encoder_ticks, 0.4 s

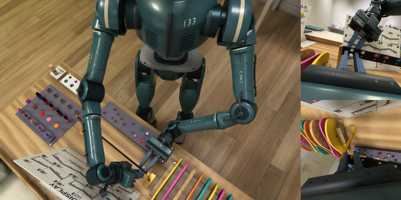R joints 56 9 -48 43 80 -89 -138, 541 -52 118, -26 54 -80, -43 -81 -40, 17. L joints 54 17 -115 82 -57 -63 -50, 511 -35 115, 88 -48 0, -48 -88 0, 19. Torso joints 479. Base. Camera 698 47 1037, -47 -10 -88, -17 99 -3
2691,2156,1500,2537,2956,1033,483,17,2668,2241,739,2983,1404,1335,1477,19,479,0,0,2048

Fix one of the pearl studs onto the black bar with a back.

2694,2195,1508,2617,2950,1019,497,17,2668,2240,739,2981,1405,1336,1477,19,479,0,0,2048
